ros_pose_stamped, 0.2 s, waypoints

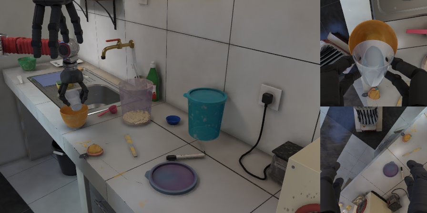R 464 81 505, 0 0 -100, 0 100 0, 126, tips 18 -74 147, 18 74 147, -18 74 147, -18 -74 147. L 259 565 139, 0 -1 -100, 82 57 0, 47, tips 19 30 146, 18 -33 147, -18 -31 146, -18 29 146. Camera 771 -553 654, -10 90 -42, 99 12 1
right_pose: {position: {x: 0.4641, y: 0.0808, z: 0.5046}, orientation: {x: 0.001, y: -1.000, z: 0.000, w: 0.001}}
right_gripper: {position: 0.1261}
right_thumb: {thumb_x: 0.0184, thumb_y: -0.0738, thumb_z: 0.1467}
right_index: {index_x: 0.0184, index_y: 0.0736, index_z: 0.1467}
right_middle: {middle_x: -0.0184, middle_y: 0.0736, middle_z: 0.1467}
right_ring: {ring_x: -0.0184, ring_y: -0.0736, ring_z: 0.1467}
left_pose: {position: {x: 0.2593, y: 0.5651, z: 0.1393}, orientation: {x: 0.461, y: 0.887, z: -0.003, w: 0.004}}
left_gripper: {position: 0.0471}
left_thumb: {thumb_x: 0.0185, thumb_y: 0.0304, thumb_z: 0.1459}
left_index: {index_x: 0.0184, index_y: -0.0327, index_z: 0.1466}
left_middle: {middle_x: -0.0184, middle_y: -0.0309, middle_z: 0.1465}
left_ring: {ring_x: -0.0184, ring_y: 0.0292, ring_z: 0.1464}

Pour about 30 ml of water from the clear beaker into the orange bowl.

right_pose: {position: {x: 0.4644, y: 0.0807, z: 0.5045}, orientation: {x: 0.000, y: -1.000, z: 0.000, w: 0.000}}
left_pose: {position: {x: 0.2575, y: 0.5664, z: 0.1380}, orientation: {x: 0.461, y: 0.887, z: -0.013, w: 0.023}}
left_gripper: {position: 0.0323}
left_thumb: {thumb_x: 0.0185, thumb_y: 0.0155, thumb_z: 0.1416}
left_index: {index_x: 0.0184, index_y: -0.0106, index_z: 0.1411}
left_middle: {middle_x: -0.0184, middle_y: -0.0090, middle_z: 0.1408}
left_ring: {ring_x: -0.0184, ring_y: 0.0088, ring_z: 0.1407}
